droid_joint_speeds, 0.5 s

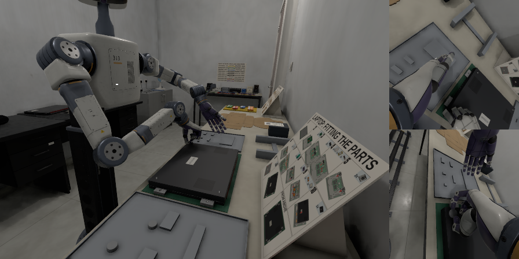R joints 28 5 -64 106 21 -75 11, 380 153 24, 2 2 -100, 49 87 3, 4, tips 6 33 107, 27 59 109, 6 45 68, -10 42 62, -22 41 56. L joints 6 77 -29 127 53 -43 129, 465 256 111, 30 -81 -50, -54 -58 61, 30, tips 56 -104 74, 27 -143 97, 4 -154 102, -18 -145 97, -40 -123 85. Torso joints 719. Base. Camera 688 -690 380, -31 90 -30, 94 33 3

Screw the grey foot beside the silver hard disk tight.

[0.00, 0.00, 0.00, 0.00, 0.00, 0.00, 0.00, 1.00, 0.015, -0.003, 0.000, -0.010, 0.003, 0.000, 0.000, 0.000, 0.002, 0.000, 0.000, 0.002, -0.001, 0.000, 0.003, 0.00, 0.00, 0.00, 0.00, 0.00, 0.01, 0.00, 0.69, 0.000, 0.000, 0.000, 0.000, 0.000, 0.000, 0.000, 0.000, 0.000, 0.000, 0.000, 0.000, 0.000, 0.000, 0.000, 0.000, 0.000, 0.000, 0.000]
